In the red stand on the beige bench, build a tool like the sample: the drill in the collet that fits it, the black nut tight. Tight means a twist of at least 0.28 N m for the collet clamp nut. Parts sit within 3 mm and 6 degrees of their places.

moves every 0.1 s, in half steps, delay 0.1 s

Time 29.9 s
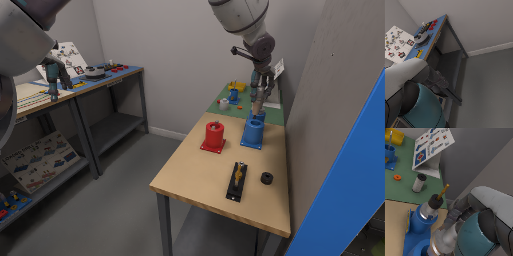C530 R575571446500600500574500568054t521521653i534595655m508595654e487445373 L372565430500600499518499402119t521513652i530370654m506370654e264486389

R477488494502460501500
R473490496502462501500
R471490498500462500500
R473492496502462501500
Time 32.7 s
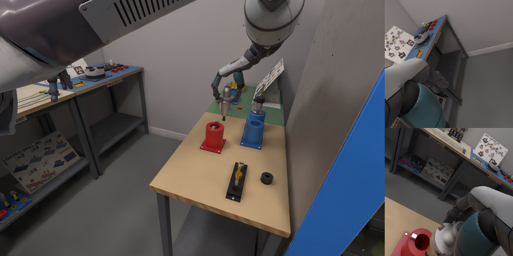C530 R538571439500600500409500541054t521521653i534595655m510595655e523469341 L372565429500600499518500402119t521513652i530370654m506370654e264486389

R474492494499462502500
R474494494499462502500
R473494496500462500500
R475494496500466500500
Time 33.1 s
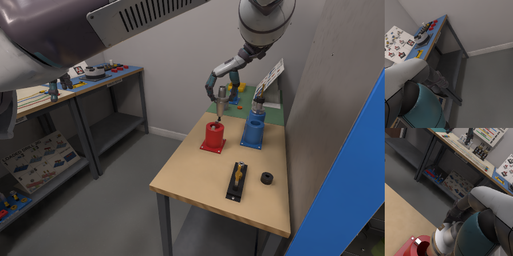C530 R533571438500600500401500514054t521521653i534595655m510595655e523472345 L372565429500600499518500402119t521513652i530370654m506370654e264486389

R484492498499480502500
R494492498499492502500
Rt504538490i497479496m499480494
hold
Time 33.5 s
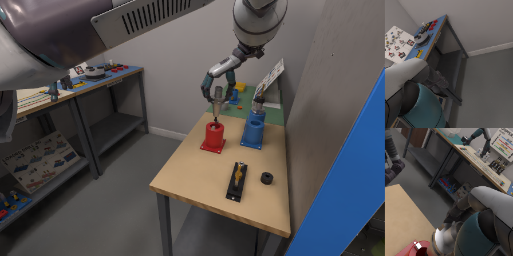C530 R529571438500600500400500497054t521521653i534595655m510595655e522473348 L372565430500600499518499402119t521513652i530370654m506370654e264486389

R498492499
hold
R496490499
hold
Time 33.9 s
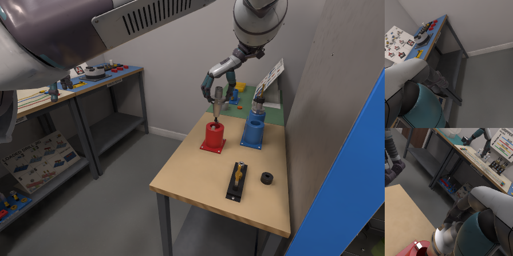C530 R529571438500600500400500497054t521521653i534595655m509595655e522473348 L372565429500600499518500402119t521513652i530370654m506370654e264486389

R497490498
hold
R498492499
hold
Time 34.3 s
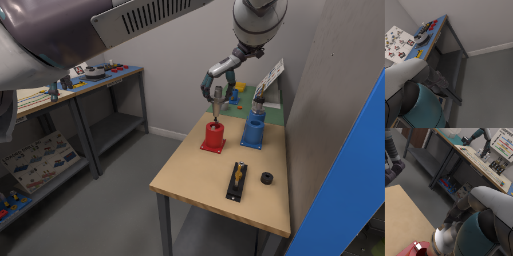C530 R529571438500600500400500497054t521521653i534595655m509595655e522472348 L372565429500600499518499402119t521513652i530370654m506370654e264486389

R498508499
R501538496500498500500
R501566496
R501582498500498500500
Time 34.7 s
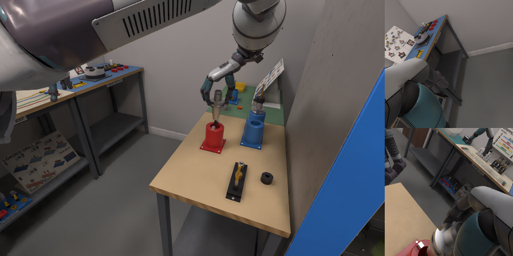C530 R529577437500600500400500496054t521521653i534595655m509595655e523475349 L372565429500600500518500402119t521513652i530370654m506370654e264486389

R502578501
R500568503
R499548502
R498528499
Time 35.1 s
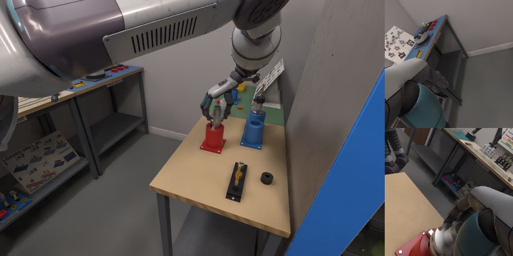C530 R530594438500600499400500495054t521521653i534595655m509595655e525485353 L372565430500600499518500402119t521513652i530370654m506370654e264486389

R498510499
R497500498
R497498495
R497498495
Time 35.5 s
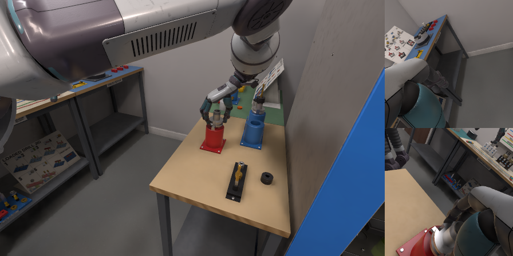C530 R529597437500600500400500495054t522521653i534595655m509595655e526488353 L372565429500600500518500402119t521513652i530370654m506370654e264486389

R497496495
R496496492
R498498493
R500506497
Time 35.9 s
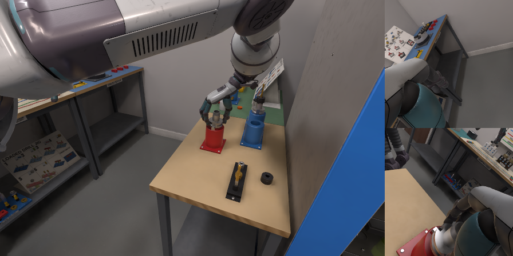C530 R529598437500600500400500495054t520520653i533594655m509595654e526488353 L372565430500600499518499402119t521513652i530370654m506370654e264486389

R500508500
hold
hold
hold
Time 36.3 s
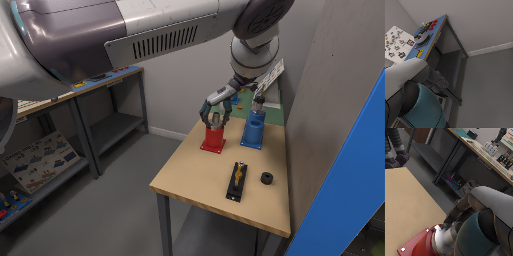C530 R529600437500600500400500495054t521521653i534595655m509595655e526489353 L372565430500600499518499402119t521513652i530370654m506370654e264486389

R500498497t503529494i498485497m500485496
Rt501510499i499495499m500495499
Rt500499500i500501500m500501500
hold
Ri500501500
Rt501500500m500501500
Rt501498500i500503500m500502500
